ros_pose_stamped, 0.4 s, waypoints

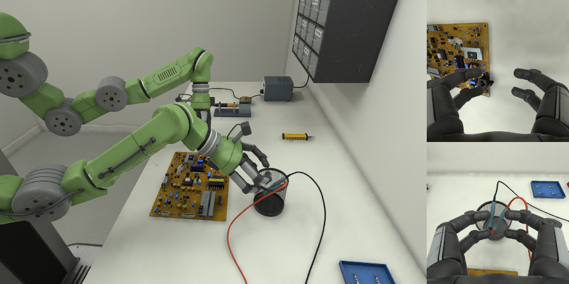R 782 29 115, 80 5 -60, 7 -100 0, 21, tips 18 -18 131, 18 18 130, -18 18 130, -18 -19 130. L 580 302 54, 1 -34 -94, 0 94 -34, 48, tips 18 32 131, 18 -32 131, -18 -32 131, -18 32 131. Camera 720 -398 504, -12 82 -56, 99 11 -4
right_pose: {position: {x: 0.7818, y: 0.0293, z: 0.1147}, orientation: {x: -0.895, y: -0.030, z: -0.445, w: 0.013}}
right_gripper: {position: 0.0205}
right_thumb: {thumb_x: 0.0184, thumb_y: -0.0182, thumb_z: 0.1306}
right_index: {index_x: 0.0184, index_y: 0.0183, index_z: 0.1303}
right_middle: {middle_x: -0.0184, middle_y: 0.0175, middle_z: 0.1301}
right_ring: {ring_x: -0.0184, ring_y: -0.0191, ring_z: 0.1303}
left_pose: {position: {x: 0.5801, y: 0.3023, z: 0.0541}, orientation: {x: -0.001, y: 0.985, z: -0.172, w: 0.003}}
left_gripper: {position: 0.0483}
left_thumb: {thumb_x: 0.0184, thumb_y: 0.0320, thumb_z: 0.1310}
left_index: {index_x: 0.0184, index_y: -0.0322, index_z: 0.1311}
left_middle: {middle_x: -0.0184, middle_y: -0.0324, middle_z: 0.1310}
left_ring: {ring_x: -0.0184, ring_y: 0.0324, ring_z: 0.1310}

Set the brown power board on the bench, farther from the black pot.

right_pose: {position: {x: 0.7179, y: 0.0214, z: 0.1354}, orientation: {x: -0.926, y: -0.025, z: -0.375, w: 0.043}}
right_gripper: {position: 0.0477}
right_thumb: {thumb_x: 0.0184, thumb_y: -0.0322, thumb_z: 0.1306}
right_index: {index_x: 0.0184, index_y: 0.0320, index_z: 0.1303}
right_middle: {middle_x: -0.0184, middle_y: 0.0325, middle_z: 0.1301}
right_ring: {ring_x: -0.0184, ring_y: -0.0336, ring_z: 0.1309}
left_pose: {position: {x: 0.5798, y: 0.2847, z: 0.0484}, orientation: {x: -0.001, y: 0.985, z: -0.172, w: 0.003}}
left_gripper: {position: 0.0482}
left_thumb: {thumb_x: 0.0184, thumb_y: 0.0320, thumb_z: 0.1312}
left_index: {index_x: 0.0184, index_y: -0.0318, index_z: 0.1310}
left_middle: {middle_x: -0.0184, middle_y: -0.0319, middle_z: 0.1309}
left_ring: {ring_x: -0.0184, ring_y: 0.0318, ring_z: 0.1309}
